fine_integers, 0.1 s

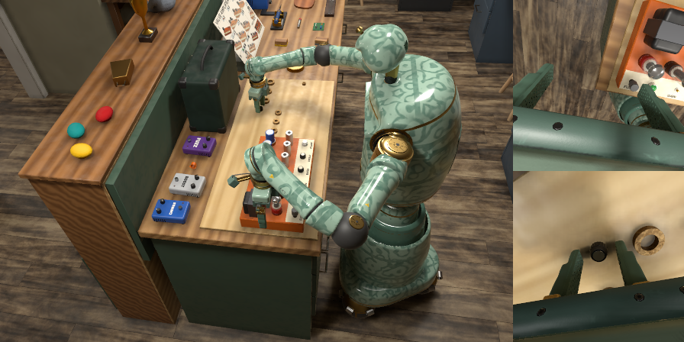R 604 -324 832, 0 0 -100, -21 -98 0, 43. L 440 399 1043, 0 0 -100, 0 -100 0, 110. Base. Camera 238 1189 2079, 18 -66 -73, -98 -18 -8
60365,-32395,83233,31212,-3359,-47,4335,43987,39949,104261,31412,14,-22,11000,0,0,0

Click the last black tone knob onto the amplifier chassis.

60356,-32415,82875,31204,-3355,-3,4335,43979,39979,104261,31412,15,-18,11000,6,15,3
